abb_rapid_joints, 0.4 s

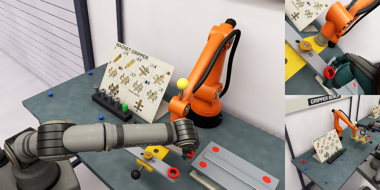R joints -106 -47 -121 74 -13 52 -49, 530 -248 160, -1 0 -100, 93 36 -1, 37, tips 13 15 105, 18 64 106, 3 64 105. Torso joints 553. Base. Camera 123 -597 782, 42 68 -60, 86 -52 1
MoveAbsJ [-106.4,-47.4,-121.0,74.1,-12.8,52.5,-49.0], vmax, fine, tool0;
g_MoveTo 36.8;
Set_thumb [12.7,14.7,104.7];
Set_index [17.7,64.0,105.7];
Set_middle [3.4,64.2,105.4];
Set_torso [552.9];
Set_base [0.0,0.0,0.0];

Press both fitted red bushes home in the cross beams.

MoveAbsJ [-106.5,-47.4,-121.0,74.0,-12.8,52.5,-49.0], vmax, fine, tool0;
g_MoveTo 23.9;
Set_thumb [12.7,20.1,103.7];
Set_index [17.7,58.1,104.7];
Set_middle [3.4,59.7,104.9];
Set_base [0.1,0.0,0.0];
